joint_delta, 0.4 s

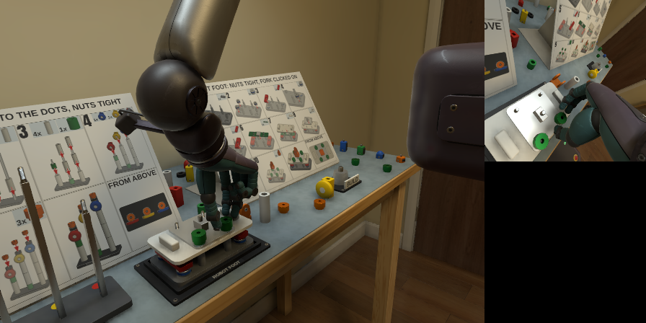R joints -4 63 34 111 94 -67 -12, 430 105 82, 0 -1 -100, 37 -93 1, 29, tips 15 25 124, 23 69 125, 7 69 126, -10 41 63, -22 40 58. Torso joints 866. Base. Camera 54 396 329, 71 -63 -31, -68 -73 -6

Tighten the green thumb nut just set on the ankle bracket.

R533460413654029642403499t500500500i500500500m500500500r500500502l500500501 B500500500
